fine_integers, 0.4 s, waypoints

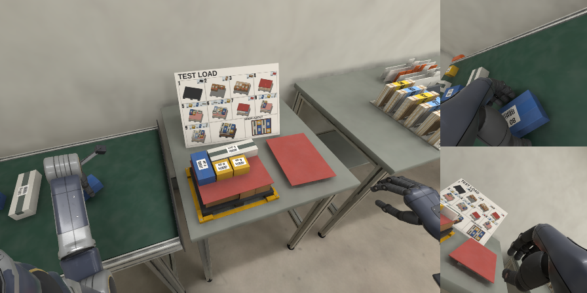R 431 -360 172, 64 30 -71, 64 30 71, 23, tips 15 28 125, 21 65 126, 4 65 125, -12 66 121, -28 67 110. L 438 522 31, 0 0 -100, -47 -88 0, 76, tips 15 -1 124, 21 -92 125, 4 -93 125, -12 -92 122, -28 -94 107. Base. Camera 112 10 643, 68 9 -73, 12 -99 0
43076,-36007,17210,13790,21779,9022,2266,1489,2771,12486,2117,6543,12573,386,6533,12519,-1242,6619,12124,-2779,6734,10959,43798,52163,3114,-30455,7638,39,7626,1513,-104,12431,2105,-9209,12550,355,-9251,12540,-1234,-9244,12177,-2792,-9441,10731,0,0,0

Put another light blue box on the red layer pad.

43075,-36112,17178,13791,21778,9024,2253,1447,2687,12489,2111,6638,12574,390,6456,12525,-1245,6624,12121,-2774,6662,10961,44009,51989,2853,-30411,7789,7,7320,1517,-558,12433,2103,-8816,12549,356,-8859,12540,-1232,-8852,12177,-2799,-9048,10834,-20,32,2
